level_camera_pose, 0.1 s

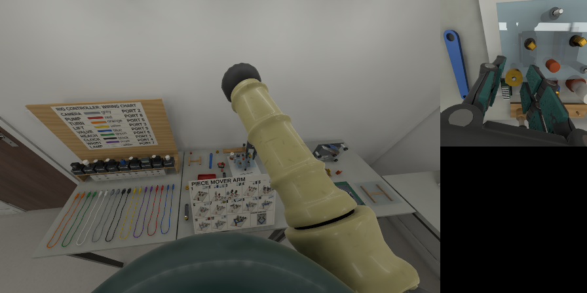R 216 785 698, -1 100 0, -98 -1 18, 34. Base. Head -5 45. Camera 854, 0 71 71, 100 0 0
R554696425499600500402499518034 B500500500 E500500

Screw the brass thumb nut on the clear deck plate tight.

R554696424499600500401499512034
